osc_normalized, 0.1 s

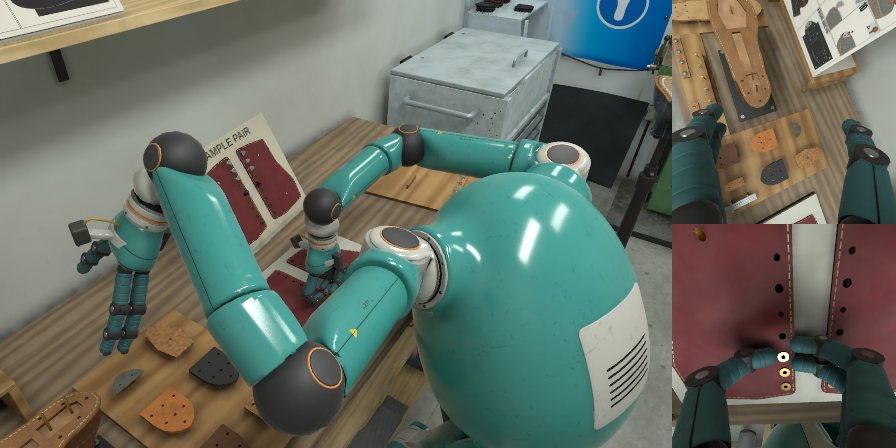R 308 204 843, 0 0 -100, 30 -95 0, 13, tips 0 -15 129, 12 14 130, -12 15 131. L 244 625 1129, 20 54 -82, 98 -7 19, 126, tips 0 75 145, 12 -74 147, -12 -74 147. Base. Camera -338 676 1611, 64 -50 -58, -62 -79 0

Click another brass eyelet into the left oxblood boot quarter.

[0.000, 0.000, 0.003, 0.000, 0.000, 0.000, 0.94, 0.000, 0.019, 0.000, 0.000, -0.018, 0.000, 0.000, -0.016, -0.003, 0.000, 0.000, 0.000, 0.000, 0.000, 0.000, -1.00, 0.000, 0.000, 0.000, 0.000, 0.000, 0.000, 0.000, 0.000, 0.000, 0.000, 0.000, 0.000]
